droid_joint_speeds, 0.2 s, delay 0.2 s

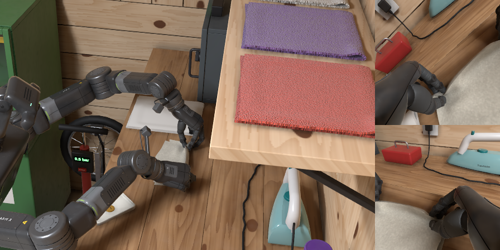R joints 125 21 -88 85 -108 52 -95, 680 67 18, 9 59 -80, 99 -1 10, 5, tips 16 36 125, 24 53 126, 6 60 126, -10 40 66, -21 39 60. L joints 129 45 -85 80 84 -76 28, 683 246 16, -1 -3 -100, -99 15 0, 5, tips 15 -34 125, 24 -50 126, 6 -58 125, -10 -41 66, -22 -39 60. Torso joints 78. Camera 805 -1278 1103, -7 83 -55, 99 12 5

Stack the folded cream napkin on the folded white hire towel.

[0.00, 0.00, 0.00, 0.01, 0.00, 0.00, 0.00, 1.00, 0.000, 0.014, 0.002, -0.001, -0.005, 0.000, -0.002, -0.013, 0.000, 0.000, 0.000, 0.000, 0.000, 0.000, 0.000, 0.00, 0.00, 0.00, 0.01, 0.00, 0.00, 0.01, 0.99, -0.001, -0.002, 0.000, 0.000, 0.000, 0.000, 0.000, 0.009, -0.002, 0.000, 0.000, 0.000, 0.000, 0.000, 0.000, 0.000]
